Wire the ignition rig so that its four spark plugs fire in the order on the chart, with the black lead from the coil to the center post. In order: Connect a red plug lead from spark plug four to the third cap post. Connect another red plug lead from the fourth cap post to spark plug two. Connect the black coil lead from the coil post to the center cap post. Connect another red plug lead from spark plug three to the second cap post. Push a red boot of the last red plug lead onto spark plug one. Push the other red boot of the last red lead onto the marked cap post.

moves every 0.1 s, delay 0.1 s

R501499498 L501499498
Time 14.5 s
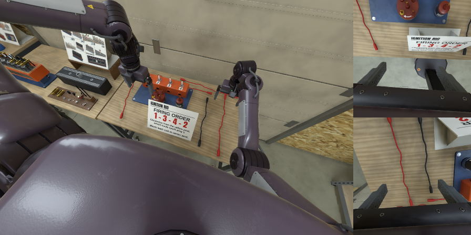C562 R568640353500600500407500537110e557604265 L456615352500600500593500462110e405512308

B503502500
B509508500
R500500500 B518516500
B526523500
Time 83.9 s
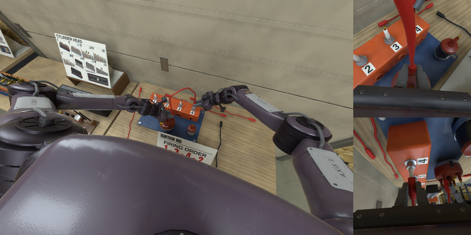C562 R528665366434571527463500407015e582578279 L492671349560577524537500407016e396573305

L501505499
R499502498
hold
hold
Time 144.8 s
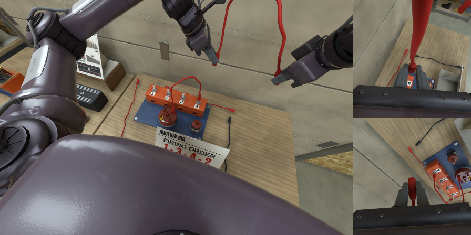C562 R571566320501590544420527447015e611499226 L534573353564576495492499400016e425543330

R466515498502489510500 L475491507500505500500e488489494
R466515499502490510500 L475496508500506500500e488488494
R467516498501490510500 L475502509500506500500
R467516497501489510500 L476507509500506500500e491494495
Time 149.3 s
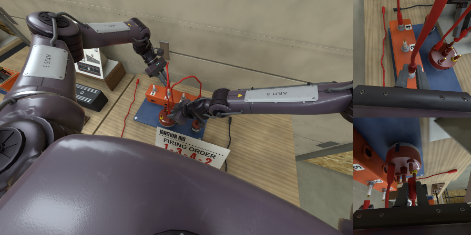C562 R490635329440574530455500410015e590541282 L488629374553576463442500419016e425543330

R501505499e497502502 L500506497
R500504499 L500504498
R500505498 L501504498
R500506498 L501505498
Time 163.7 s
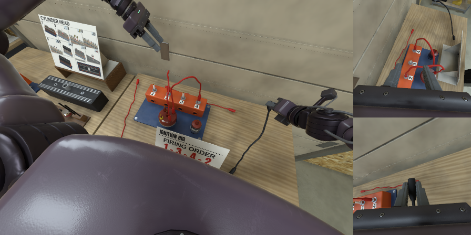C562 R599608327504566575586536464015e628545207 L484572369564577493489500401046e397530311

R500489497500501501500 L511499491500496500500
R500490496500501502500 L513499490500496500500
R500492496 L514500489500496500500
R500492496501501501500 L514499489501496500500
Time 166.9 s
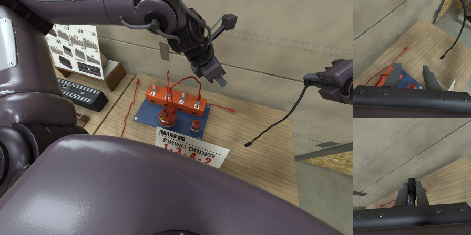C562 R606571327511563577575546452015e627540206 L539579332562577518528500404046e422524326

R509477507501503500500 L513510487
R508478508500503500500 L513511487500499500500
R509479508500503501500 L512511487500499500500
R509479509501503501500 L512511487500499500500
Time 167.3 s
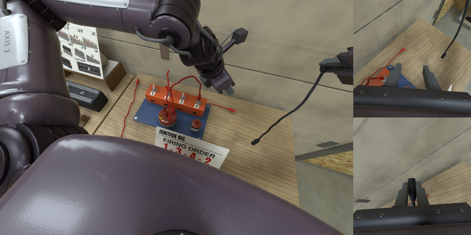C562 R611561331514562577572547449015e627534210 L545583327561577519530500405046e430523328

R508478508501503500500 L511510487500499500500
R508479507501503500500 L510510488
R507481507500503501500 L509510489500499500500
R506482507500503501500 L509510490e518500502
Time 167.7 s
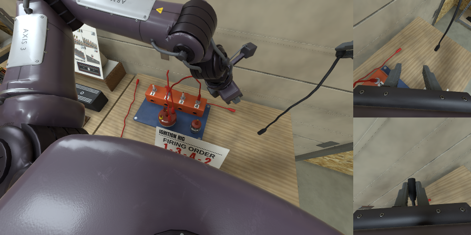C562 R615552335517562577569548446015e626531214 L551588321561577520531500405046e438523330

R506483506501503500500 L508509491500499499500
R506484506501503500500e497489508 L507508491500499499500
R505486505 L506507492
R504487504500502500500 L505506493
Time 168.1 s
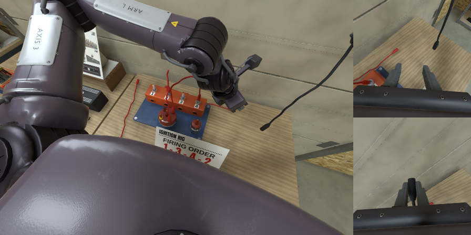C562 R619545338520561576566549443015e625527218 L555593317561576521533500406046e445524331

R503489503 L503505494
R502491503501501500500 L502504495500499500500
R501494502 L501503497
R500496500500501501500 L501501497
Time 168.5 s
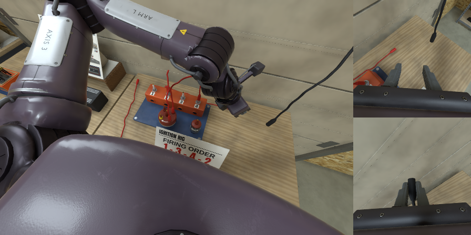C562 R621541340521561576565550442015e624524220 L557595315561577521533500406046e450525331

hold
R498499499500500500500
hold
hold
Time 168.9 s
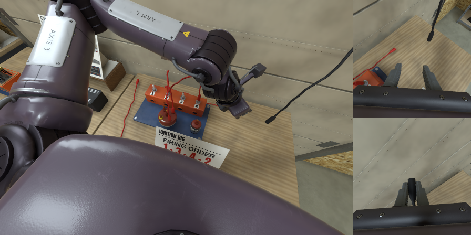C562 R622540340521561576564550442015e624524221 L558596315561577521534500406046e451525331

hold
hold
R497499499 L497500500
R496498500 L496500500
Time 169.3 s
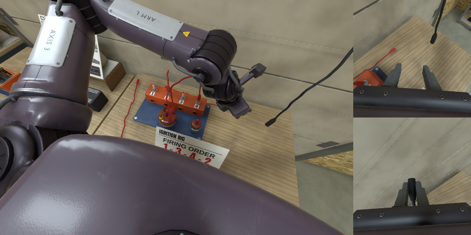C562 R622540340521561576564550442015e624524221 L558596315561577521534500406046e451525331

hold
hold
hold
hold
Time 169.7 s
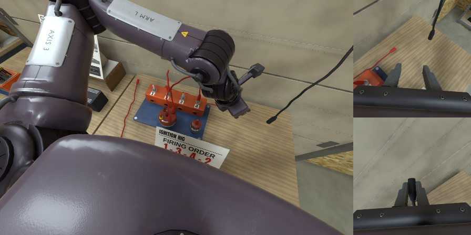C562 R621540340521561576564550442015e624524221 L557596315561576521534500406046e450525331

hold
hold
hold
hold
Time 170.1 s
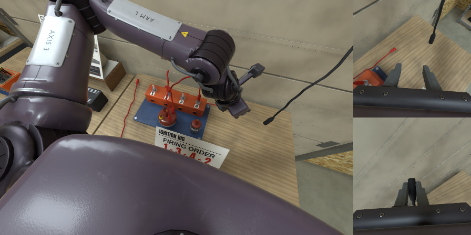C562 R621540340521561576564550442015e624524221 L557596315561577521534500406046e450525331

hold
hold
hold
hold
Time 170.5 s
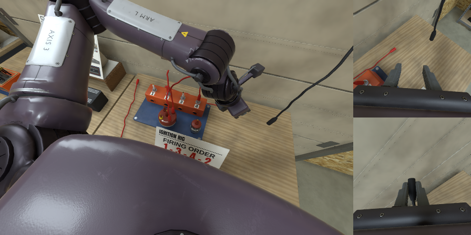C562 R621540340521561576564550442015e624524221 L557596315561577521534500406046e450525331

hold
hold
hold
hold
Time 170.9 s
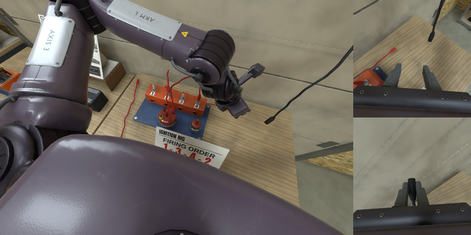C562 R621540340521561576564550442015e624524221 L557596315561577521534500406046e450525331

hold
hold
hold
hold
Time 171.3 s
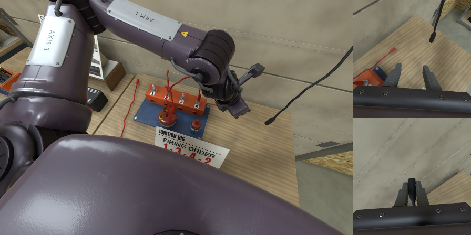C562 R621540340521561576564550442015e624524221 L557596315561577521534500406046e450525331

hold
hold
hold
hold
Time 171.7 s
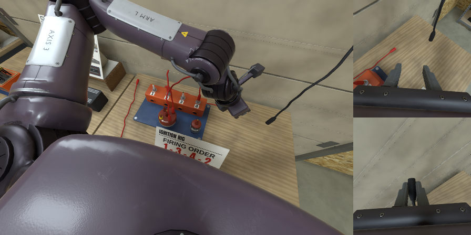C562 R621540340521561576564550442015e624524221 L557596315561577521534500406046e450525331

hold
hold
hold
hold
